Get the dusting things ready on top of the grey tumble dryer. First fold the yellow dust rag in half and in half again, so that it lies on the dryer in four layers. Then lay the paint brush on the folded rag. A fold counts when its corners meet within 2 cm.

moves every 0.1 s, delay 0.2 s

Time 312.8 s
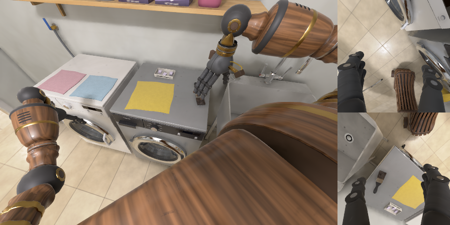C551 R546587357500600500414500450126t500425645i523574647m500574647r477574647e622538316 L366645343500600500586500550126t500576645i523426647m500426647r477426647e409603270

hold
R500497500e500497499 L500497500
R500490500e500490500 L500490500e500490500
R500482499e500482500 L500482500e500483500
R500476499e500469498 L500476499e500480500
R500474499e499463496 L501474499e500479500
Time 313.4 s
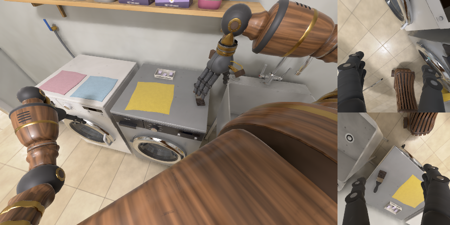C551 R546587357500600500414500450126t500425645i523574647m500574647r477574647e622537316 L366644343500600500586500550126t500576645i523426647m500426647r477426647e409602270

R500477500e499471498 L500477499e500479500
R500482500e500485501 L500482500e500480500
R500488500e501502504 L500488500e500483499
hold
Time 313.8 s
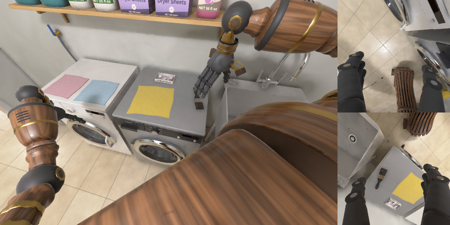C551 R546586357500600500414500450126t500425645i523574647m500574647r477574647e622534316 L366643343500600500586500550126t500576645i523426647m500426647r477426647e409602270

R500500500
hold
hold
L500499500
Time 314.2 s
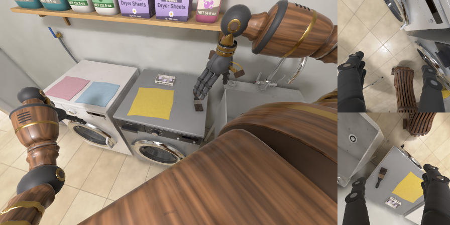C551 R546587357500600500414500450126t500425645i523574647m500574647r477574647e622538316 L366645342500600500586500550126t500576645i523426647m500426647r477426647e409603270

Ri500501500r500501500
Ri500508497r500508497
Ri500514493r500514493
Ri500524485r500524485
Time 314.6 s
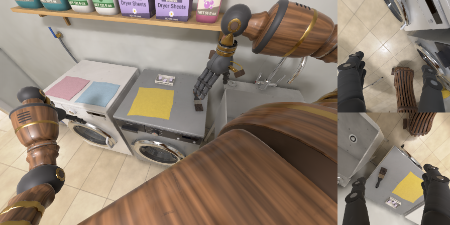C551 R546587357500600500414500450126t500425645i523576646m500574647r477576646e622538316 L366645343500600500586500550126t500576645i523426647m500426647r477426647e409602270

hold
Ri500515489r500515489
hold
Ri500504497r500504497
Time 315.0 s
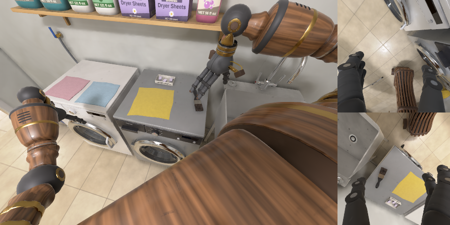C551 R546587357500600500414500450126t500424645i523599632m500574647r477599632e622538316 L366645343500600500586500550126t500576645i523426647m500426647r477426647e409602270

hold
hold
R499500500
R498501500500499501500
R495502499499497503500
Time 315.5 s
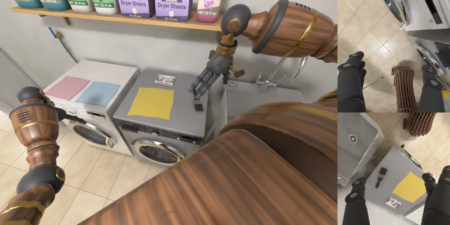C551 R546588357500600500414500450126t500424645i523603629m500574647r477603629e621535316 L366645343500600500586500550126t500576645i523426647m500426647r477426647e409602270

R493503500499496505500
R492505500499495505500e500512504
R489506500499494506500e501504502
R487506499499493507500e500508503
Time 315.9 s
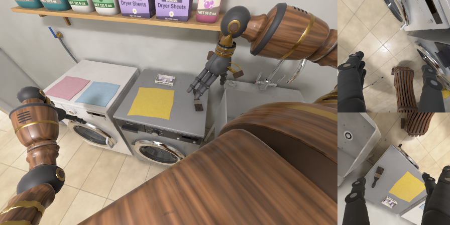C551 R543589357494600498417494445126t500424645i523603629m500574647r477603629e622541317 L366645343500600500586500550126t500576645i523426647m500426647r477426647e409602270

R484507499499492509500e498514504
R482508500499491510500e500515502
R481508500499490512500e498517504
R479508500499489513500e498519503
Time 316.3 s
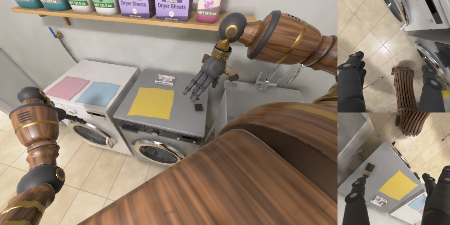C551 R536593357481598495426483435126t500424645i523603629m500574647r477603629e621546318 L366645343500600500586500550126t500576645i523426647m500426647r477426647e409602270

R477508500500489514500e497520504
R475507500501489515500e498521502
R473507499501489517500e497523501
R472506500502489518500e497525500
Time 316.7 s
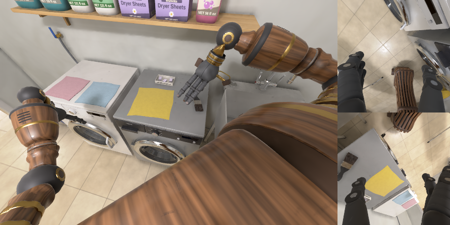C551 R526596356462592490444468424126t500424645i523603629m500574647r477603629e620555319 L366645343500600500586500550126t500576645i523426647m500426647r477426647e409602270

R471505500503489519500
R470503500504490521500
R469501499504491523500
R467498498504493524500
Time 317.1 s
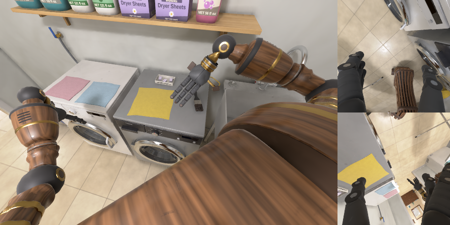C551 R512598356439578485469459414126t500424645i523603629m500574647r477603629e619567319 L366645343500600500586500550126t500576645i523426647m500426647r477426647e409602270

R466494498504495527500
R466490498504498529500 L500500500
R467485499502501530500 L500500500
R470480500499505531500
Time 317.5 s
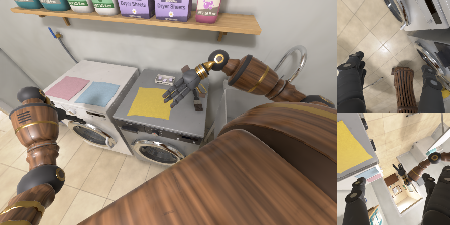C551 R497595356414549483493457410126t500424645i523603629m500574647r477603629e615583316 L366645343500600500586500551126t500576645i523426647m500426647r477426647e409603270

R475476502495509532500
R481474505492512531500
R489474510488515529500
R496478515484516527500
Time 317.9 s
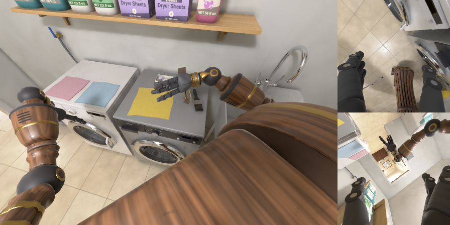C551 R485584357400503494504451413126t500424645i523603629m500574647r477603629e610599309 L366645343500600500586500551126t500576645i523426647m500426647r477426647e409603270

R502486520481517524500
R506494522479518521500
R509503523477518518500
R511513523475518515500
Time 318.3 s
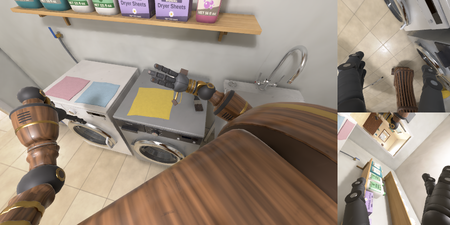C551 R486577366408469524505430429126t500424645i523603629m500574647r477603629e604612299 L366645343500600500586500550126t500576645i523426647m500426647r477426647e409603270

R512522520474517512500
R511531516474515508500
R508539511474514504500
R504544505474512501500
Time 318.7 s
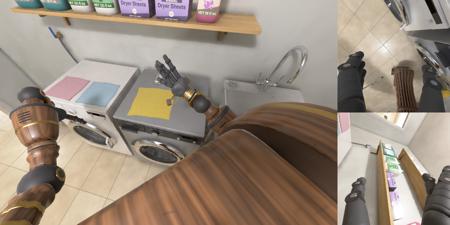C551 R491587377425470559505408460126t500424645i523603629m500574647r477603629e597622287 L366645343500600500586500550126t500576645i523426647m500426647r477426647e409603270

R499547498476509496500
R495546493480506491500
R492540489485502487500
R491533488490499483500
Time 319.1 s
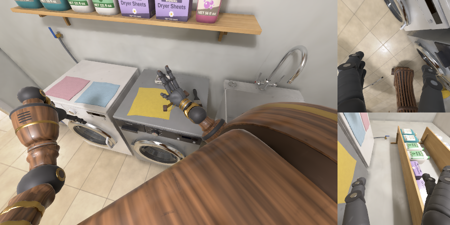C551 R491608377434498576497400495126t500424645i523603629m500574647r477603629e587631273 L366645343500600500586500550126t500576645i523426647m500426647r477426647e409603270

R491527489495497480500
R491521491498495479500
R493517493501494479500
R495515494503493478500
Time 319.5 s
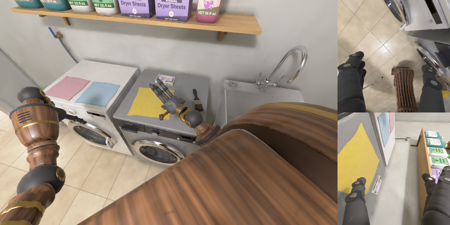C551 R487621372435524572468405504126t500424645i523603629m500574647r477603629e577635268 L366645343500600500586500550126t500576645i523426647m500426647r477426647e409603270

R496513495504492477500
R498510497505492478500
R499509498505492478500
R501507498505491479500
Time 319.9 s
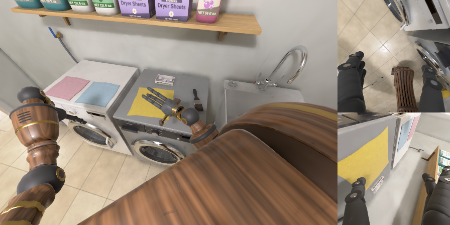C551 R485628370439542567439421493126t500424645i523603629m500574647r477603629e570637269 L366645343500600500586500550126t500576645i523426647m500426647r477426647e409603270

R502506498504491480500
R502505498504491480500
R503505497504491481500
R503504497503491483500
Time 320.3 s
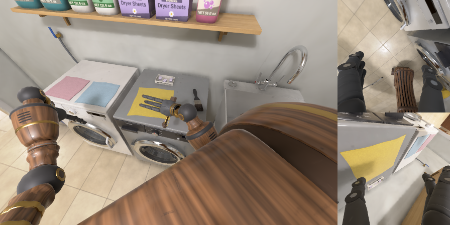C551 R486631369445556562419446477126t500424645i523603629m500574647r477603629e564638272 L366645343500600500586500550126t500576645i523426647m500426647r477426647e409603270

R503503497502491484500
R504502498502491485500
R504502497502491486500
R503502497502492487500
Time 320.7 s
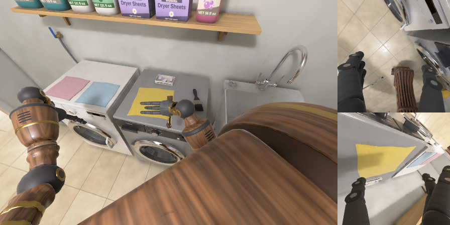C551 R487633367452566558412469463126t500424645i523603629m500574647r477603629e559639275 L366645343500600500586500550126t500576645i523426647m500426647r477426647e409603270

R503501497501492488500
R503501496500492489500
R503501496500493491500
R503500497500494492500
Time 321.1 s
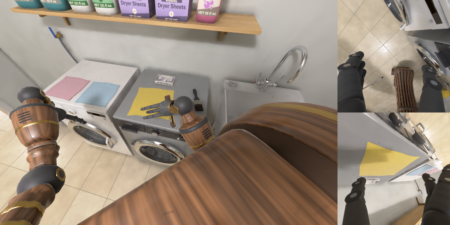C551 R489634366458574553414486451126t500424645i523603629m500574647r477603629e555639277 L366645343500600500586500550126t500576645i523426647m500426647r477426647e409603270

R502500497500495493500
R502500497500495494500
R502499497500496495500
R501499498500497496500
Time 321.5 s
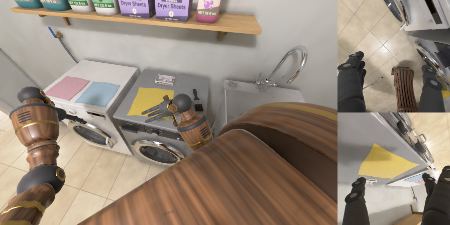C551 R490635364462578550417495444126t500424645i523603629m500574647r477603629e552639278 L366645343500600500586500550126t500576645i523426647m500426647r477426647e409603270

R501500499500497497500
R501500499500498498500
hold
R500499499500500499500
